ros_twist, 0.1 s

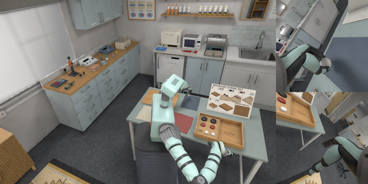R 453 -214 188, 0 0 -100, 94 35 0, 81, tips 13 -10 103, 18 89 104, 3 90 105. L 370 733 72, 0 0 -100, -72 -69 0, 26, tips 12 -18 104, 18 -57 105, 4 -58 105. Base. Camera -28 -966 1296, -11 81 -57, 99 9 -6

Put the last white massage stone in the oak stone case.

right_twist: {linear: {x: 0.000, y: 0.000, z: 0.000}, angular: {x: 0.00, y: 0.00, z: 0.00}}
right_gripper: {position: 0.081}
right_thumb: {thumb_x: 0.000, thumb_y: 0.000, thumb_z: 0.000}
right_index: {index_x: 0.000, index_y: 0.000, index_z: 0.000}
right_middle: {middle_x: 0.000, middle_y: 0.000, middle_z: 0.000}
left_twist: {linear: {x: 0.007, y: -0.177, z: 0.035}, angular: {x: -0.03, y: 0.02, z: -0.64}}
left_gripper: {position: 0.011}
left_thumb: {thumb_x: 0.000, thumb_y: 0.000, thumb_z: 0.000}
left_index: {index_x: 0.000, index_y: 0.000, index_z: 0.000}
left_middle: {middle_x: 0.000, middle_y: 0.000, middle_z: 0.000}
cmd_vel: {linear: {x: 0.000, y: 0.000}, angular: {z: 0.00}}
